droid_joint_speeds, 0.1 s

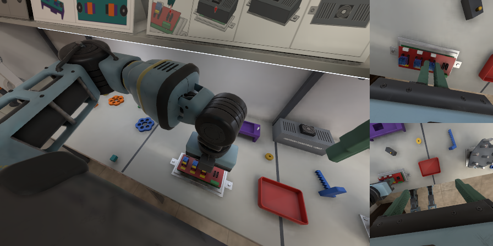R joints 156 49 -87 120 -57 102 -104, 383 -200 258, 0 0 -100, 0 -100 0, 110. L joints 130 20 -94 121 94 -86 100, 376 30 58, 0 0 -100, -1 -100 0, 13. Torso joints 302. Base. Head 23 49. Camera 218 30 420, 61 26 -75, 39 -92 0

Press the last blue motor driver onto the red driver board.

[0.00, 0.00, 0.00, 0.00, 0.00, 0.00, 0.00, 0.00, -0.01, 0.01, -0.01, 0.01, -0.01, 0.01, 0.00, 0.94, 0.001, 0.000, 0.000, 0.00, 0.00, 0.00]
